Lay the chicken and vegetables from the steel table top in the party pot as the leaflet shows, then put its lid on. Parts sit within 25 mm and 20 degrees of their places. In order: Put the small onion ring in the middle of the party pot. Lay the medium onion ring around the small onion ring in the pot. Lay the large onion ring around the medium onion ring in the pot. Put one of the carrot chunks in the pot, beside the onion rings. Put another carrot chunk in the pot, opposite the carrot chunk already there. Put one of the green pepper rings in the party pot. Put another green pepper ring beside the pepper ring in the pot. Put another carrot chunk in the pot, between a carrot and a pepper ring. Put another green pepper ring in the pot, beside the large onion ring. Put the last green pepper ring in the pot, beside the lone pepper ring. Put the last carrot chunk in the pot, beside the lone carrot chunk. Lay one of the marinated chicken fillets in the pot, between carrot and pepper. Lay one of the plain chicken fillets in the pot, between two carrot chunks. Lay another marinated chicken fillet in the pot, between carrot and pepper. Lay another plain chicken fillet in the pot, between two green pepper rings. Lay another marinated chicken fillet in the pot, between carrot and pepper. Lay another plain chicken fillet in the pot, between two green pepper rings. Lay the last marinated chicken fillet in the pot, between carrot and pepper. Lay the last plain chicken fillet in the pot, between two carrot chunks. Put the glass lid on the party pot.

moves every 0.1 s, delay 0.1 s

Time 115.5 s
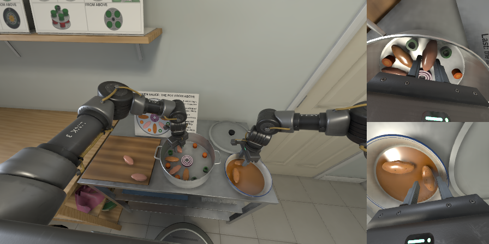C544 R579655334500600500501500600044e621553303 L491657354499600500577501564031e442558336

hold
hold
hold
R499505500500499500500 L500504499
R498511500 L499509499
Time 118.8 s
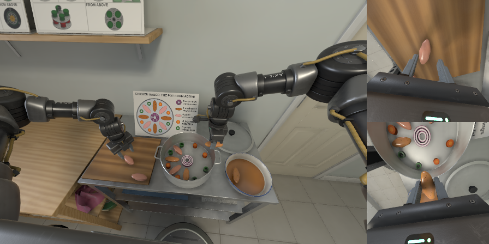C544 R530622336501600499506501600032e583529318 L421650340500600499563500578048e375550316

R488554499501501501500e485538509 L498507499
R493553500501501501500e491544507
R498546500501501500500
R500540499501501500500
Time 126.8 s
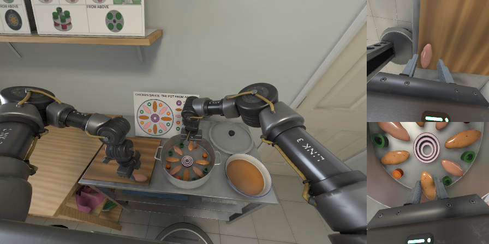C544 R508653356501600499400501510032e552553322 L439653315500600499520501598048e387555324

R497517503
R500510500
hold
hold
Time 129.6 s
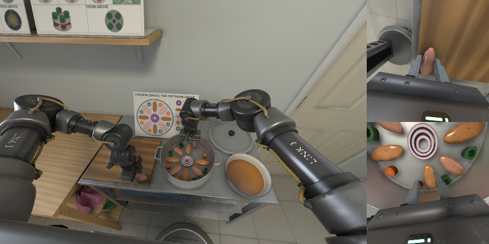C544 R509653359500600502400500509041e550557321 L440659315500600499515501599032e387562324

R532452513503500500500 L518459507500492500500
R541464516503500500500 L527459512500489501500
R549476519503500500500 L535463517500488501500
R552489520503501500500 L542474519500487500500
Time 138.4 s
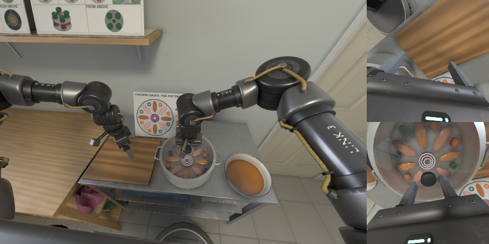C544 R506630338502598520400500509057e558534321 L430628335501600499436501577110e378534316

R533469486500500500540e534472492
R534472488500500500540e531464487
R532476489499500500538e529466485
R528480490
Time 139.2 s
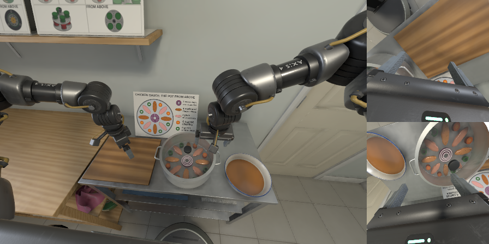C544 R529609329502598520400500509110e582514312 L429628335501600499436501577110e377534316

R501499499
hold
hold
hold
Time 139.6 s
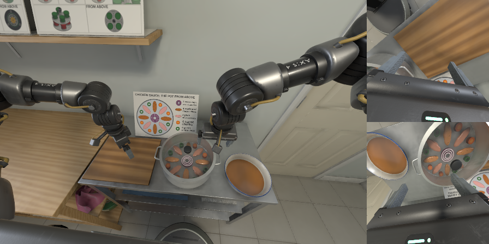C544 R531609329502598520400500509110e584513312 L429628335501600499436501577110e377534316

hold
hold
hold
hold
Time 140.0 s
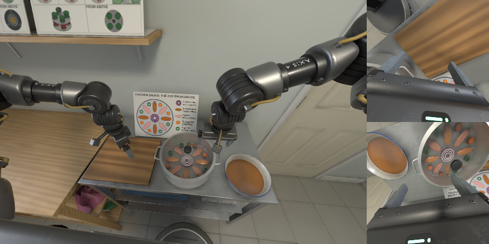C544 R531609329502598520400500509110e583513312 L429628335501600499436501577110e377534316

hold
hold
hold
hold
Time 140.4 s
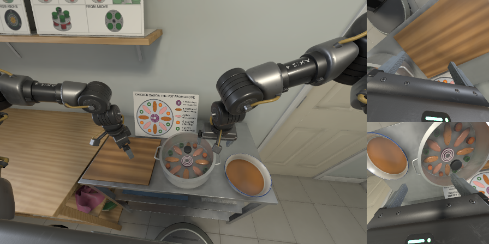C544 R531609329502598520400500509110e584513312 L429628335501600499436501577110e377534316

hold
hold
hold
hold
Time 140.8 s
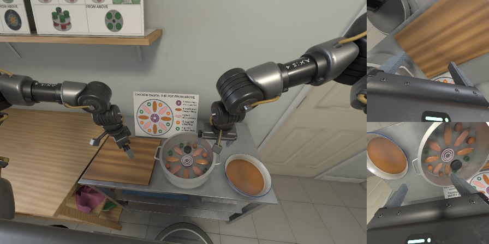C544 R531609329502598520400500509110e584513312 L429628335501600499436501577110e377534316

done
